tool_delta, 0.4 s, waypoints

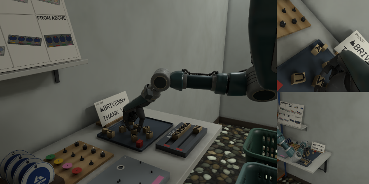R -27 380 783, 0 100 0, -95 0 32, 10, tips 15 28 124, 15 63 125, 7 44 71, -10 40 62, -21 40 56. Base. Camera 412, -1 29 96, 100 3 0

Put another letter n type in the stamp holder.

R500501493500499500490t501512497i501491497m500500495r500501495l500501497 B500500500
